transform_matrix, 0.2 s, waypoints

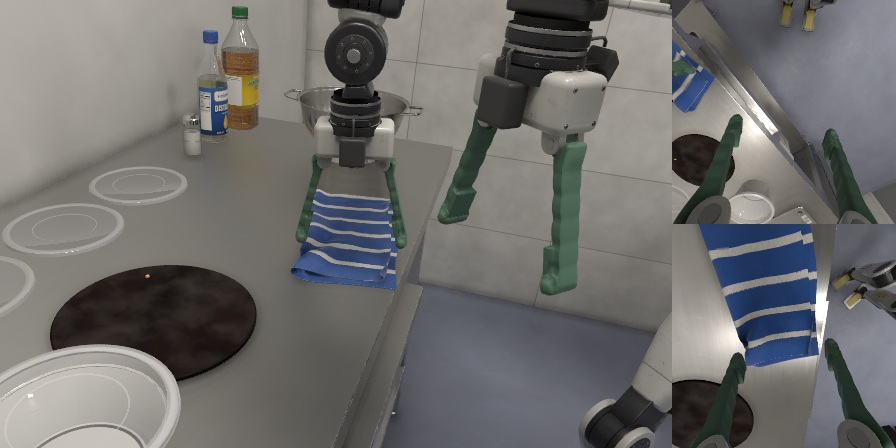R 582 -297 59, -4 3 -100, -84 55 5, 122. L 586 -27 184, 0 0 -100, 0 100 0, 124. Camera 949 301 421, -44 -78 -45, -88 47 7
right matrix: -0.547 -0.836 -0.041 0.582 -0.837 0.547 0.027 -0.297 -0.001 0.049 -0.999 0.059; gripper: 0.122
left matrix: -1.000 0.000 0.001 0.586 0.000 1.000 0.000 -0.027 -0.001 0.000 -1.000 0.184; gripper: 0.124

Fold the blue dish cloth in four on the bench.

right matrix: -0.547 -0.836 -0.039 0.582 -0.837 0.547 0.028 -0.296 -0.002 0.048 -0.999 0.057; gripper: 0.082
